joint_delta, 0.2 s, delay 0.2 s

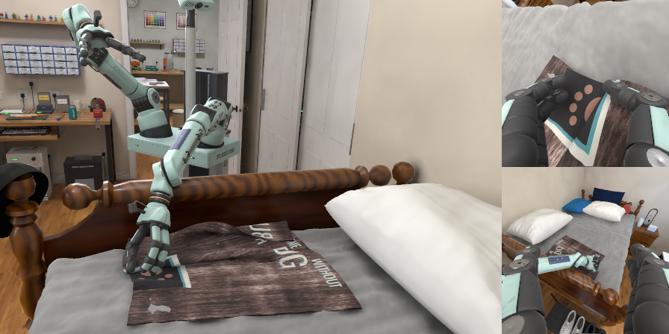R joints -9 52 56 52 -38 54 44, 709 242 1451, 30 87 -39, 94 -33 0, 152, tips 0 -92 177, 15 91 178, -15 91 178. L joints 21 71 1 35 -33 27 55, 941 540 926, 67 20 -71, -15 -91 -40, 63, tips 0 43 176, 15 -42 178, -15 -43 178. Torso joints 578. Camera 1598 1186 1526, -85 -42 -32, -46 89 5

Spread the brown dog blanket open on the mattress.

Rt500500500i500499500m500500500 L494492492507499500509507t500507501i500499500m500500500
